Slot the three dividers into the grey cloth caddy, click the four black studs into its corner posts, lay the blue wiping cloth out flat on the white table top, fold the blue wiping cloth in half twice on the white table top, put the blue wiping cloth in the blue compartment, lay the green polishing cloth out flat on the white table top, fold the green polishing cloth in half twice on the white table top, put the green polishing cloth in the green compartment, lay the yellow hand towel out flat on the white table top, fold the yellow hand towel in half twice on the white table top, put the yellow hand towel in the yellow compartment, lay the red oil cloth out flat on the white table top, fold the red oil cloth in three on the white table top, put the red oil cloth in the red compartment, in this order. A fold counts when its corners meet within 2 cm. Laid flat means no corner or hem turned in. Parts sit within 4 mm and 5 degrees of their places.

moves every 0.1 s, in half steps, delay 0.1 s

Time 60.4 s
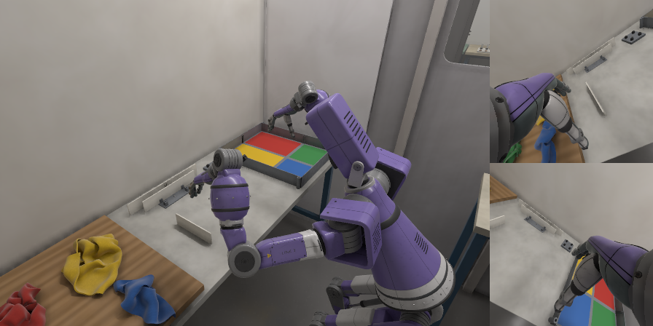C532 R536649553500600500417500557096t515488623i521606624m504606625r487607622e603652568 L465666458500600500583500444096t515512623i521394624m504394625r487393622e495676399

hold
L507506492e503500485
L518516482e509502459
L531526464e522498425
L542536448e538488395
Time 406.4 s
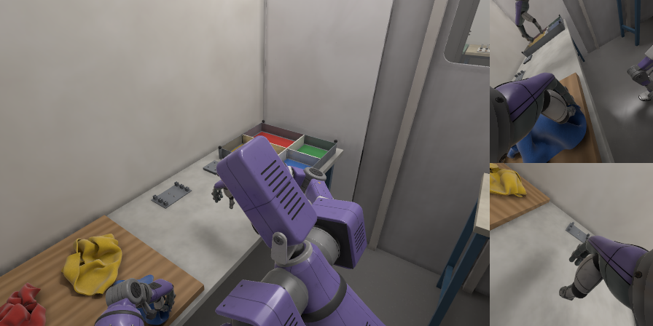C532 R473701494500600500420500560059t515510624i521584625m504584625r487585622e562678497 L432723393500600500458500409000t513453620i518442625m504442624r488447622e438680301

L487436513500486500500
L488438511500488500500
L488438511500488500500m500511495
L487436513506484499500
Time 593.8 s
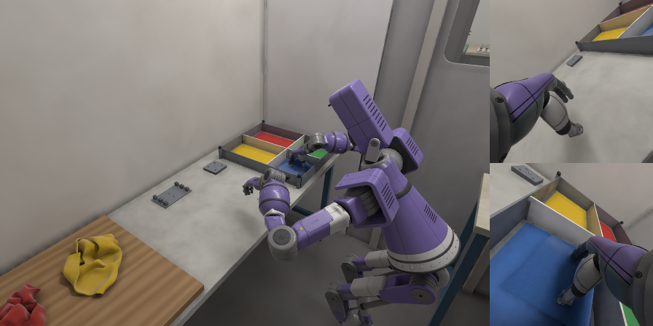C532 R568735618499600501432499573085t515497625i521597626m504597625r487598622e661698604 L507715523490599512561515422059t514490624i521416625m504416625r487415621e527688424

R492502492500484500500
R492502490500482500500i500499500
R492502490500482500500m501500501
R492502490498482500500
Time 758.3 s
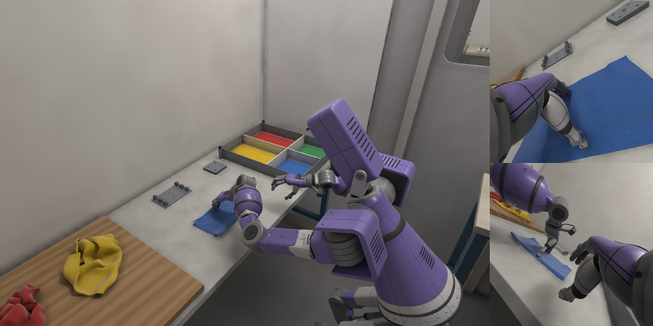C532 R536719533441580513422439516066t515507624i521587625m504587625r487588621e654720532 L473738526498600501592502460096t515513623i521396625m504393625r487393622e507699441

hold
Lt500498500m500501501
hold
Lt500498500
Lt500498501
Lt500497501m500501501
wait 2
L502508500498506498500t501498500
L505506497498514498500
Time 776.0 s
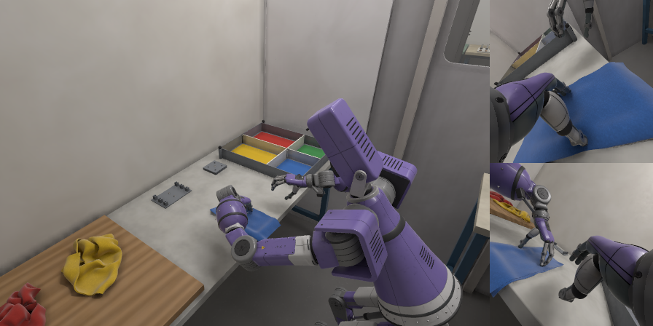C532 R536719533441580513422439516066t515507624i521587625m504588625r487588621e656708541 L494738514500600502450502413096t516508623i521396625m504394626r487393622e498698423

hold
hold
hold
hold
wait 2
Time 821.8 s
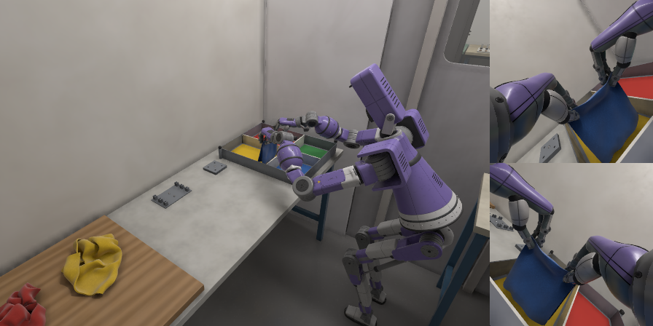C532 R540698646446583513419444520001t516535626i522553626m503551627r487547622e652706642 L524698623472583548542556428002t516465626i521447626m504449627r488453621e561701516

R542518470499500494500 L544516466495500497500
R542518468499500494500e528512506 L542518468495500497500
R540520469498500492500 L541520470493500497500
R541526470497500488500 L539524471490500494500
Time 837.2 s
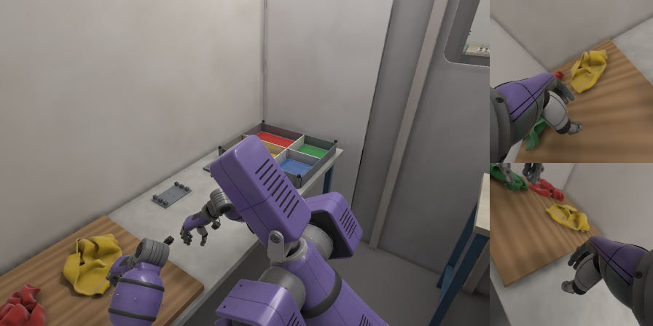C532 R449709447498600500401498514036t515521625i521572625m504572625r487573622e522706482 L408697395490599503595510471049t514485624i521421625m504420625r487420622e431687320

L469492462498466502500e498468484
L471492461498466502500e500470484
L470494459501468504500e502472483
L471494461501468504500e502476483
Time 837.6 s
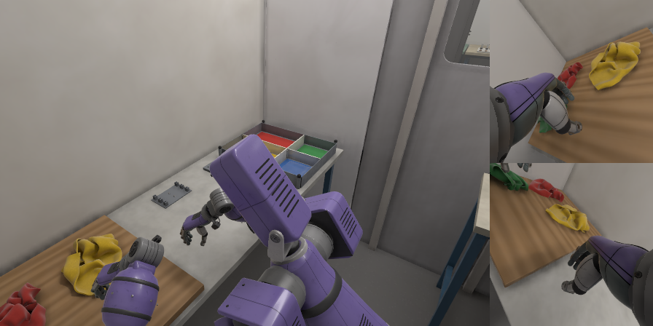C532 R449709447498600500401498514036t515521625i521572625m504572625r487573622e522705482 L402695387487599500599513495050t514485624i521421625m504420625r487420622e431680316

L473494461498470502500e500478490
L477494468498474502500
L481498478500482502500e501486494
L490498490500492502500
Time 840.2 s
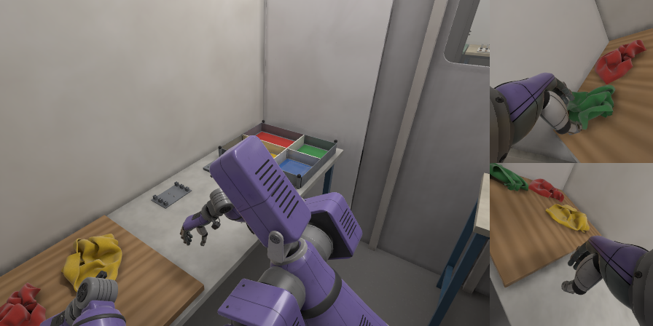C532 R449709447498600500401498514036t515521625i521572625m504572625r487573622e521706482 L379701350485599495594515529050t514485624i521421625m504420625r487420622e443673293

L511526448
L513526450500496498500
L513522456
L508516470
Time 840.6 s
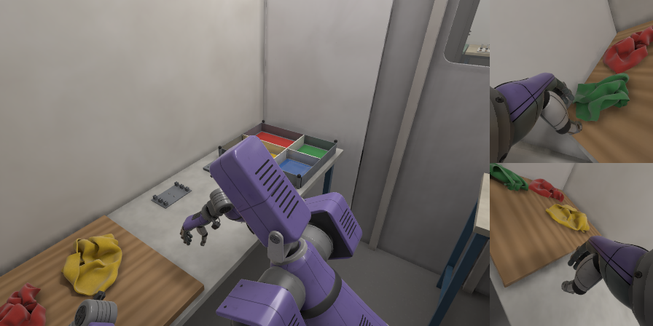C532 R449709447498600500401498514036t515521625i521572625m504572625r487573622e521706482 L381706338486599495594515532050t514485624i521421625m504420625r487420622e451669284

L505508485
L501502496
L500500500
hold
L500500502500500502500
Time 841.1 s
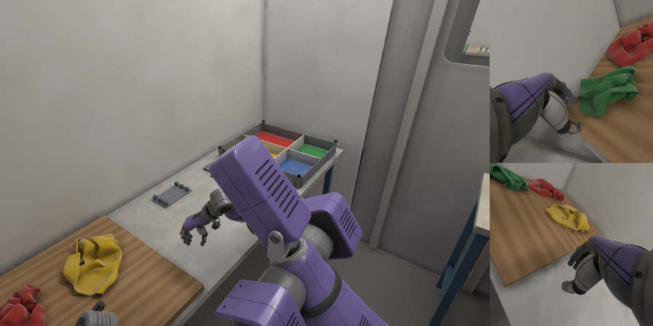C532 R449709447498600500401498514036t515521625i521572625m504572625r487573622e521706482 L382709334486599495593515532050t514485624i521421625m504420625r487420622e455667281

L500498510497500507500
L503496522497502513500
L507496539494504520500
L509498551492504526500
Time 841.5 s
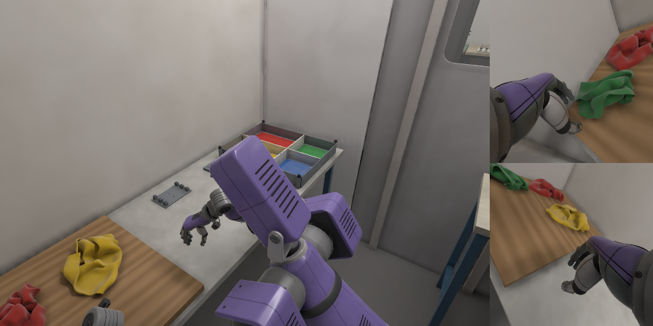C532 R449709447498600500401498514036t515521625i521572625m504572625r487573622e521706482 L383708337479598493592522531050t514485624i521421625m504420625r487420622e454668282

L508500556490504529500
L504504554490504529500e467524534
L492512549492504528500
L481522543492502528500
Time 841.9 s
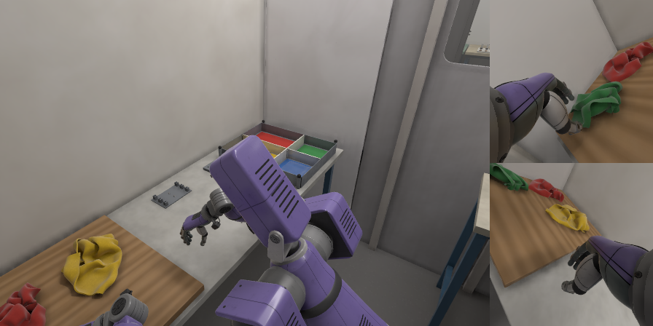C532 R449709447498600500401498514036t515521625i521572625m504572625r487573622e522706482 L383708349458590487586543526050t514485624i521421625m504420625r487420622e448673288

L476530538492500526500
L473530535491500525500
L475528526494500520500
L479530515497500513500
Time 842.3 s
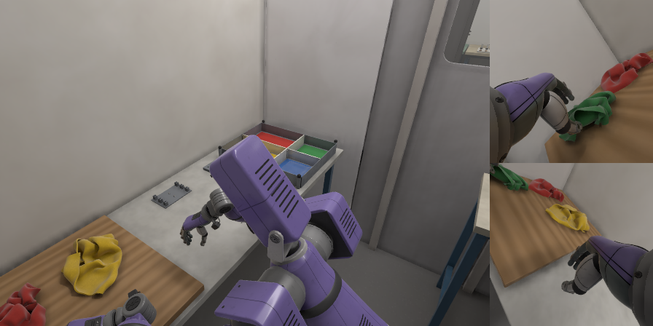C532 R449709447498600500401498514036t515521625i521572625m504572625r487573622e522706482 L377713357442580482577560522050t514485624i521421625m504420625r487420622e442681296

L483530506497500507500
L485528499
L485518495
L482512492
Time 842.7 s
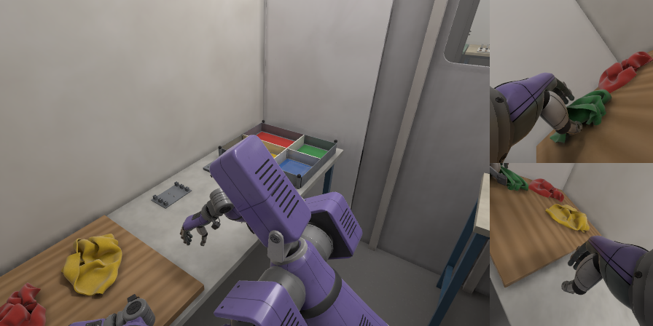C532 R449709447498600500401498514036t515521625i521572625m504572625r487573622e522706482 L373719358439577481574564522050t514485624i521421625m504420625r487420622e440685300

L484504493
L488500494
L494498499
hold
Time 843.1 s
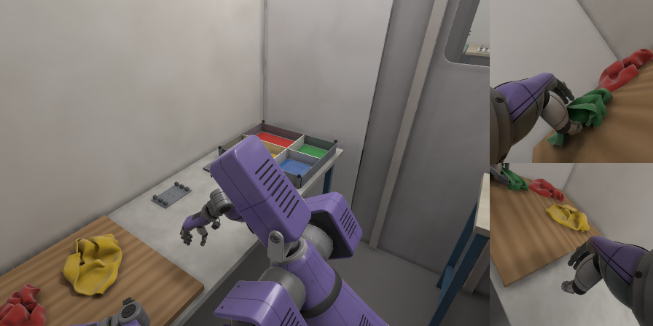C532 R449709447498600500401498514036t515521625i521572625m504572625r487573622e522706482 L370720356439577481574564522050t514485624i521421625m504420625r487420622e440685300

L500500500
hold
Lt501497500i500503500m500503500r500503500
Lt501496500i499502500m500501500
Lt501491499i499505499m500502499r500503500
Lt500499500i500501500m501500500
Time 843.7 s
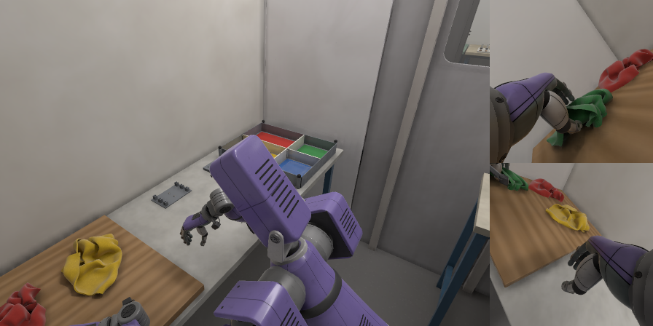C532 R449709447498600500401498514036t515521625i521572625m504572625r487573622e522706482 L370720356439577481574564522045t515483624i521423625m504422625r487423622e440685300

Lt500495500i500504500m500503500r500504500
Lt500501501i500501501m500501501r500502500
Lt500499500i500503500m500504500r500503500
Lt500498500i500502500m500501500
Lt500491499i500506499m500503500r500505500
Lt500496500i500504500m500504500
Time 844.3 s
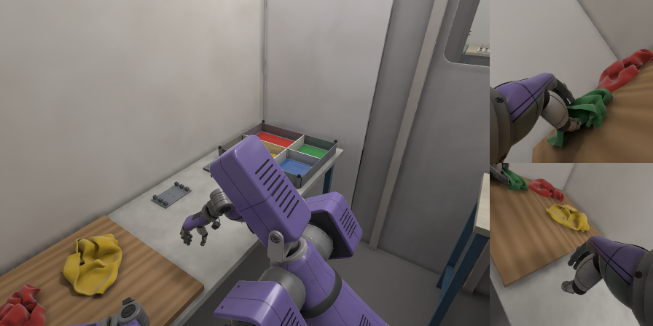C532 R449709447498600500401498514036t515521625i521572625m504572625r487573622e522706482 L370720356439577481574564522036t515478624i521427625m504425625r487427622e440685300

Li500503500m500505500
Lt500501500m500501500
Lt500494499i500504499m500501499r500504500
Lt500497500i500504500m500505500
Lm500505500
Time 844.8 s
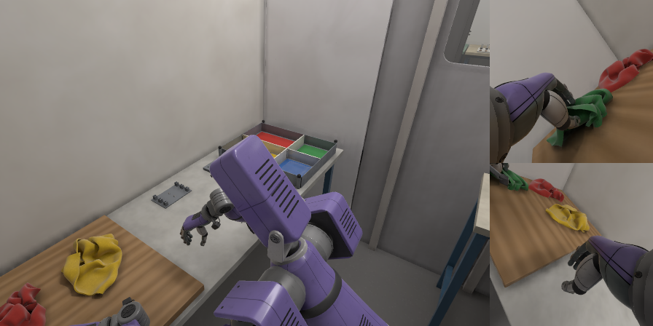C532 R449709447498600500401498514036t515521625i521572625m504572625r487573622e522706482 L370720356439577481574564522027t515473624i521432625m504429625r487432622e440685300

hold
Lt500498500i500501500m500499500
Lt500492498i500505499m500501499
Lt500499500i500501500m500501500r500503500
Lt500496499i500503499m500503500
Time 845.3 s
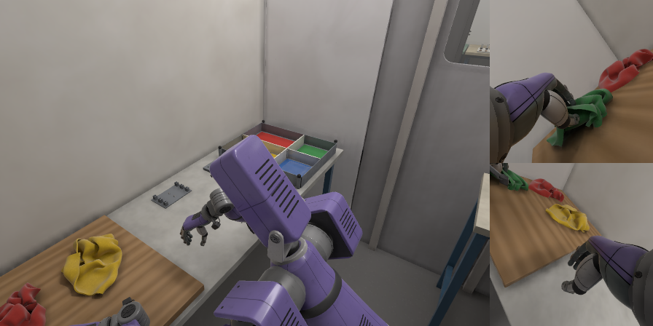C532 R449709447498600500401498514036t515521625i521572625m504572625r487573622e522706482 L370720356439577481574564522019t515469624i521436625m504433625r487435622e440685300

Lt500501502i500501501m500503501r500503500
Lt500502500i500499500m500499500
Lt500496499i500503499m500501499
Lt500501500i500501500m500502500
Lt500501501i500500501
hold
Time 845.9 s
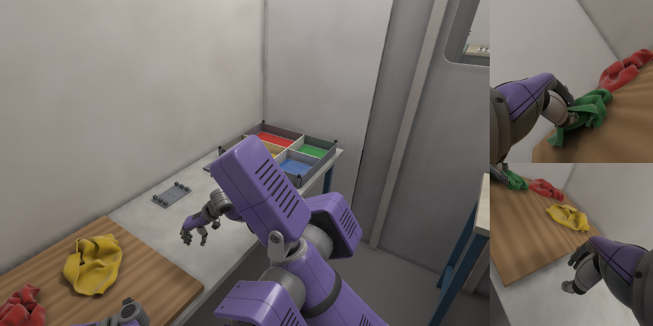C532 R449709447498600500401498514036t515521625i521572625m504572625r487573622e522706482 L370720356439577481574564522012t515466623i521440624m504436625r488438622e440685300

Lt500499500i500502500m500502500r500503500
Lm500501500r500506500
Lt500493498i500505498m500502499r500506500
Lt500499500i500501500m500501500r500501500
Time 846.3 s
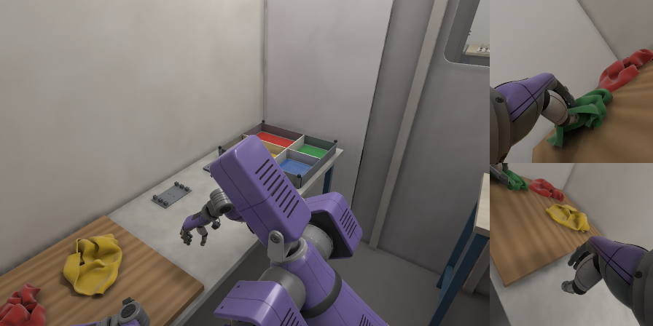C532 R449709447498600500401498514036t515521625i521572625m504572625r487573622e522706482 L370720356439577481574564522012t515467624i521441625m504439625r487442622e440685300

Lt500495499i500503500m500502500r500502500
Lt501491497i500505498m500503499
Lt501485495i500509497m500505498r500503500
Lt501488496
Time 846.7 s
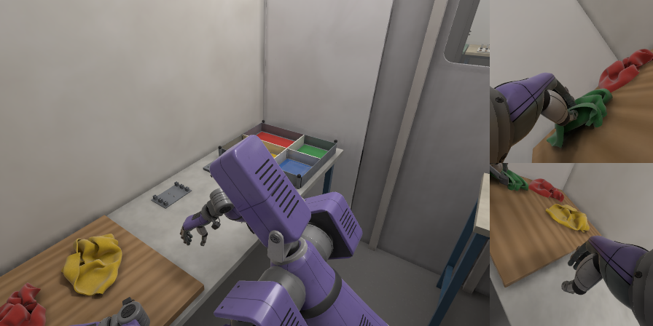C532 R449709447498600500401498514036t515521625i521572625m504572625r487573622e522706482 L370720356439577481574564522001t516459622i521446624m504442624r487445622e440685300

hold
Li499507498r500501500
Lm500503500r500501500
Lt501491496i499508497
Lt501490496m500503499r500501500
Li500508497r500502500
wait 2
Li499508497
L500494500
L502480500500502502500
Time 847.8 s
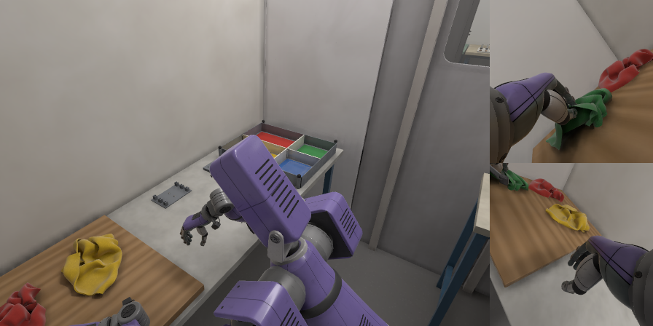C532 R449709447498600500401498514036t515521625i521572625m504572625r487573622e522706482 L370720356439577481574564522000t516458622i521445625m504444624r487449622e440685300

L502462498
L499446496500504500500
L500436498
L500432498500504500500
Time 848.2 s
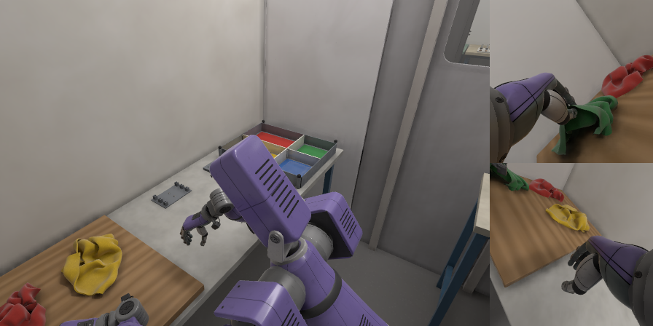C532 R449709447498600500401498514036t515521625i521572625m504572625r487573622e522706482 L370712356438576482574565520000t515458622i521445625m504444624r487449622e441683298

L502432502500506500500
L505432505500506500500e502472491
L510428510500508502500
L517422513500512502500
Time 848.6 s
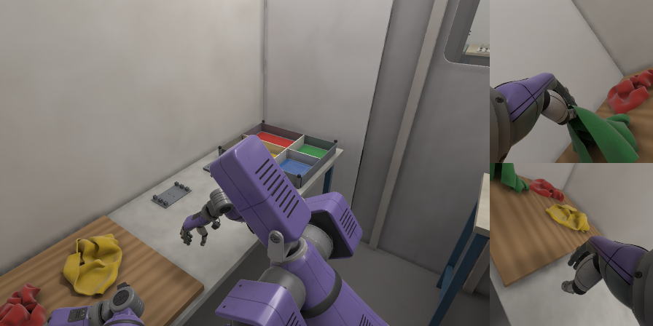C532 R449709447498600500401498514036t515521625i521572625m504572625r487573622e522705482 L370697356437576485574564518000t515458622i521445625m504444624r487449622e442677295

L522420516500516502500
L522418518499518504500
L523416521499518504500
L523418521501516504500
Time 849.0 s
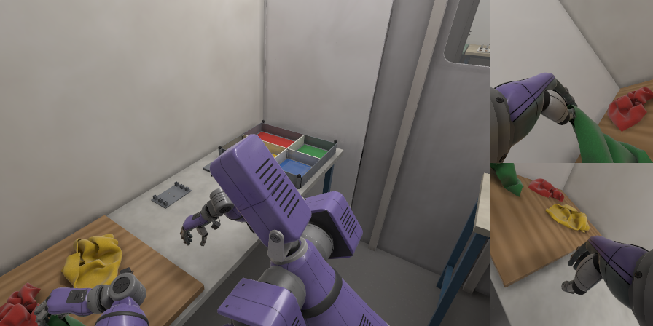C532 R449709447498600500401498514036t515521625i521572625m504572625r487573622e522705482 L375680360434575492574566509000t515458622i521445625m504444624r487449622e443672293

L525420527501518504500
L526424533499520504500
L529430539501522504500e490482510
L533436548503526505500
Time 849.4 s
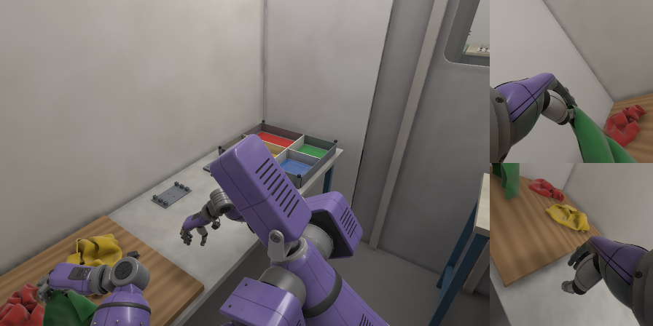C532 R449709447498600500401498514036t515521625i521572625m504572625r487573622e522705482 L380662366432573501573568499000t515458622i521445625m504444624r487449622e442669294

L535442554504528507500
L533448556502526508500
L533448558502528508500
L533448556503528505500
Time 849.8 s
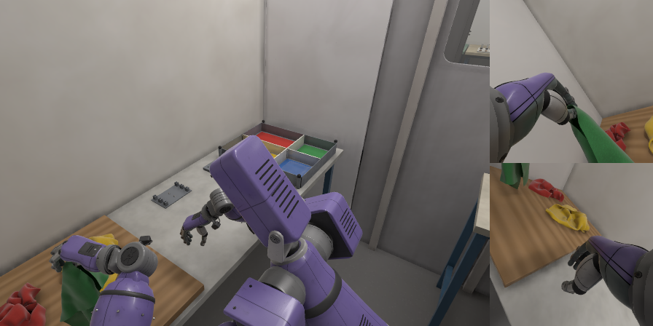C532 R449709447498600500401498514036t515521625i521572625m504572625r487573622e522706482 L387649378430570515568572486000t515458622i521445625m504444624r487449622e439666299

L535446556503528505500e485482526
L537446555502526508500
L539446555502526508500
L537448555503526505500
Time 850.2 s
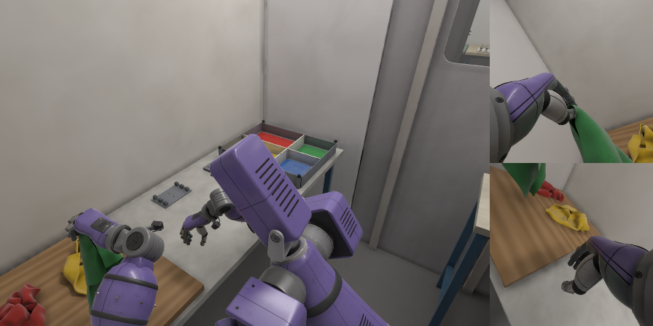C532 R449709447498600500401498514036t515521625i521572625m504572625r487573622e522705482 L395637391431566531560575474000t515458622i521445625m504444624r487449622e435663305

L532450550503524505500
L523464540501520506500
L513480524501512504500
L504492509
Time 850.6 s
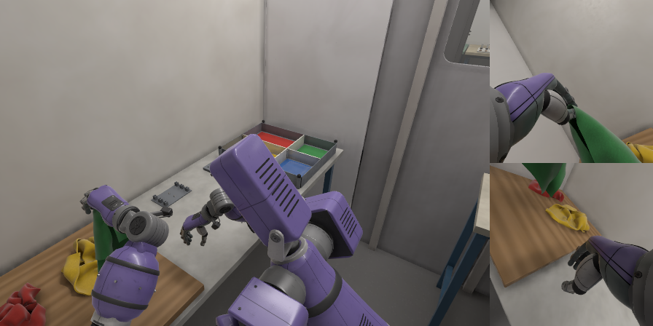C532 R449709447498600500401498514036t515521625i521572625m504572625r487573622e522705482 L402627402435563543552578465000t515458622i521445625m504444624r487449622e432660312

hold
hold
hold
hold
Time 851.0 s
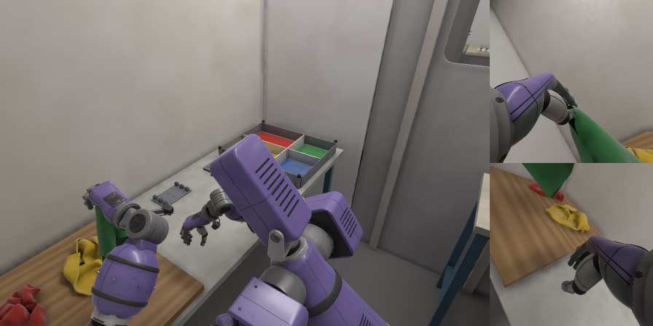C532 R449709447498600500401498514036t515521625i521572625m504572625r487573622e522705482 L403626404436562545551578464000t515458622i521445625m504444624r487449622e431660313

hold
hold
hold
hold
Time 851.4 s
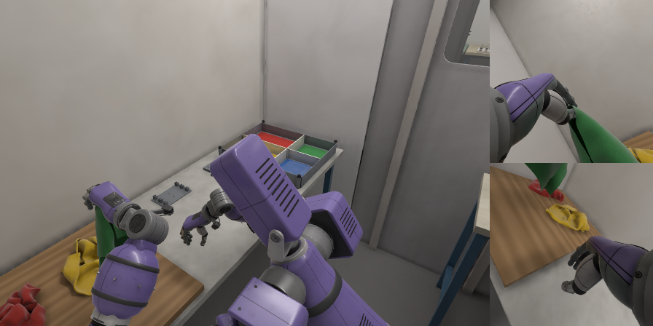C532 R449709447498600500401498514036t515521625i521572625m504572625r487573622e522705482 L403626404436562545551578464000t515458622i521445625m504444624r487449622e431660313

hold
hold
hold
hold
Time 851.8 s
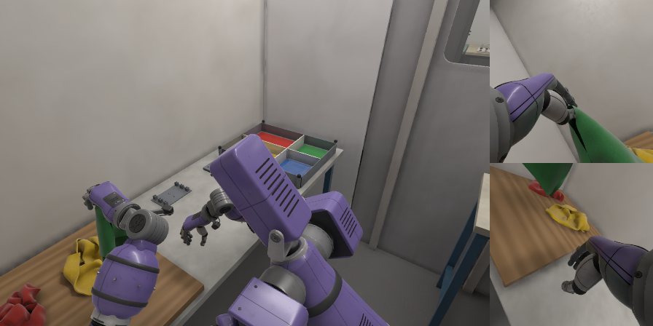C532 R449709447498600500401498514036t515521625i521572625m504572625r487573622e522705482 L403626404436562545551578464000t515458622i521445625m504444624r487449622e431660313

hold
hold
hold
hold
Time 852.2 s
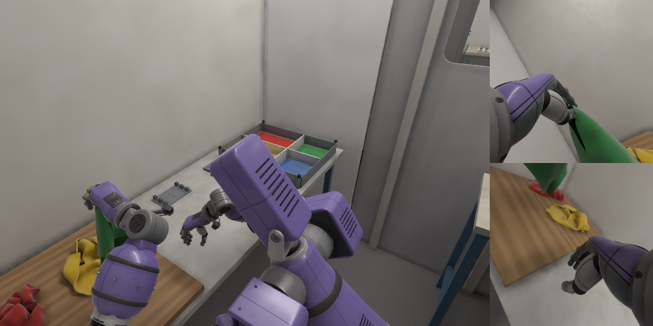C532 R449709447498600500401498514036t515521625i521572625m504572625r487573622e522705482 L403626404436562545551578464000t515458622i521445625m504444624r487449622e431660313

hold
hold
hold
hold
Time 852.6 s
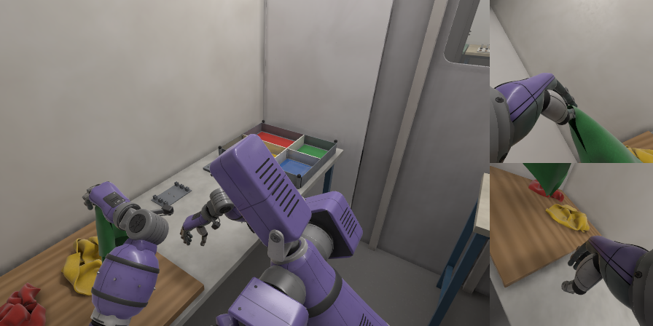C532 R449709447498600500401498514036t515521625i521572625m504572625r487573622e522705482 L403626404436562545551578464000t515458622i521445625m504444624r487449622e431660313

hold
hold
hold
hold
